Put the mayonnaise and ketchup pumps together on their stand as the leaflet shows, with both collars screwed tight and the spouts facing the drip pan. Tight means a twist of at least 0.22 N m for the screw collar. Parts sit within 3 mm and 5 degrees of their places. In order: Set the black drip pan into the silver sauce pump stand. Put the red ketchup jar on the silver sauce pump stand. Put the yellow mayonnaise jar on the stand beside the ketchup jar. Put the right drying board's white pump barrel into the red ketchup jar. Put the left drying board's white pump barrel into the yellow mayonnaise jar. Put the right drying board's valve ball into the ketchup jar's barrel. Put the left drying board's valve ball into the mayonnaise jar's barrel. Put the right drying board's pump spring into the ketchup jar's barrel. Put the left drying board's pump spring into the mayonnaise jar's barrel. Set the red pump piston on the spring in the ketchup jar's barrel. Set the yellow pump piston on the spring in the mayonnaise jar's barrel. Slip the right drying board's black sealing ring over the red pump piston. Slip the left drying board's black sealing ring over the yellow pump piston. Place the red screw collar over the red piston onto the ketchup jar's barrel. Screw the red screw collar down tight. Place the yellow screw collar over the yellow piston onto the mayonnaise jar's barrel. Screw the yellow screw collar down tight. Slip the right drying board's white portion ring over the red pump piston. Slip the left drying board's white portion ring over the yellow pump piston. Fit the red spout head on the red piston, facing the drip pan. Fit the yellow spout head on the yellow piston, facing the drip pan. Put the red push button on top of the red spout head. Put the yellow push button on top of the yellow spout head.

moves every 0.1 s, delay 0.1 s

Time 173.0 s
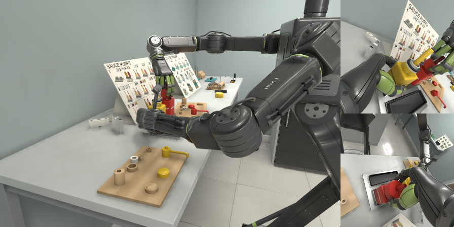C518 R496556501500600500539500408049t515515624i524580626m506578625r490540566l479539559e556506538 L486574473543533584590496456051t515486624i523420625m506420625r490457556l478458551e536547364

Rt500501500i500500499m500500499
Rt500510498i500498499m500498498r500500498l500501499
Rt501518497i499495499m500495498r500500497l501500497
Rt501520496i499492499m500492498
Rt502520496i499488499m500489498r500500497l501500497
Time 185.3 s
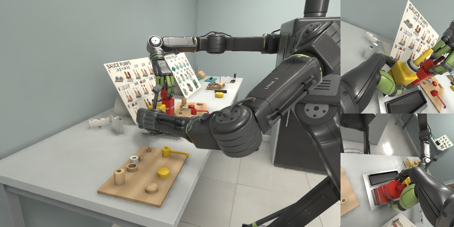C518 R496556501500600500539500408057t515512624i524583625m506584625r490540565l479539559e556506538 L486574473542533584590497456051t515486624i523420625m507420626r490457556l478458551e536547364

Rt500510500i500493500m500488500r500500501
Rt500504500i499500500m500502500
Rt501511499i499498500m500501499r500501498l500500498
Rt501516497i499495499m500498498r500500497
Rt501514498i499493499r500500497l501500497
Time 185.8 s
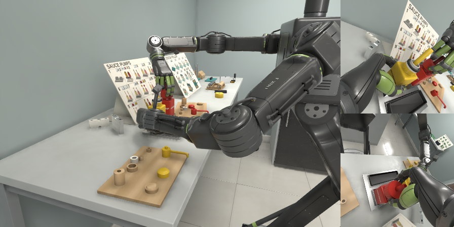C518 R496556501500600500539500408049t515515625i524579626m506579626r490540566l479539559e556506538 L486574473542533584590497456051t515486624i523420625m507420626r490457556l478458551e536547364

Rt501515497i499489498m500492498r500500497l501500497
Rt501514498r500500497
Rr500500497l500500498
Ri499491499m500494499r500500497l500500498
hold
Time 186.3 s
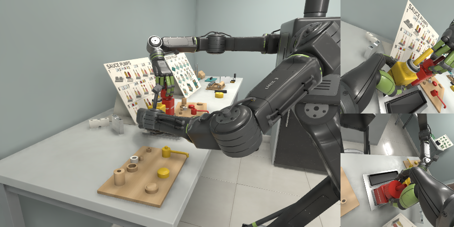C518 R496556501500600500539500408047t515516624i524578625m506578625r490540560l479539555e556506538 L486574473542533584590497456051t515486624i523420625m507420626r490457556l478458551e536547364

R501499500500502500500r500501497l500501498
R502499500500504500500
R502499501500507500500
R502499501500510500500r500501499l500501499
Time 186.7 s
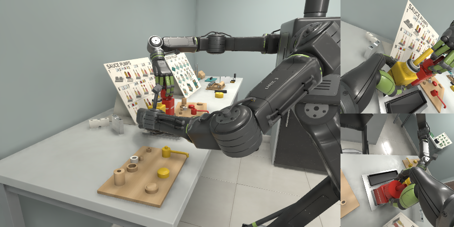C518 R496556501500600500535500406047t515516624i524578625m506578625r490541558l479540553e556506538 L486574473543533584590497456051t515486624i523420625m507419626r490457556l478458551e536547364

R501499500500514500500
R502499501499517501500e510498518 Le499500502
R502499501499519501500t502515498r500501499l500501499
R502499501500519500500
